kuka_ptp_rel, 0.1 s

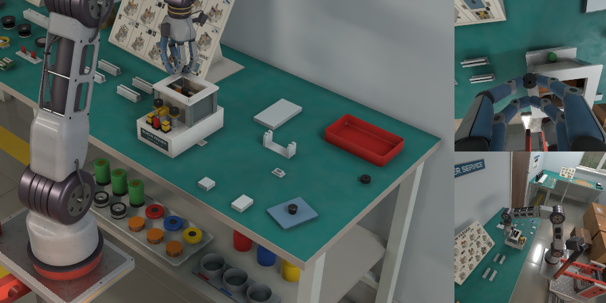R joints -10 14 95 1 75 107, 797 90 153, -7 1 -100, -13 -99 0, 17, tips 18 -17 146, 18 16 146, -18 5 141, -18 -5 142. Torso joints 156. Base. Camera -389 -1053 1100, 62 51 -59, 64 -76 2

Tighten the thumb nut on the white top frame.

PTP_REL {A1 0.05, A2 0.08, A3 -0.10, A4 0.21, A5 0.00, A6 2.45}
GRIP(2.7)
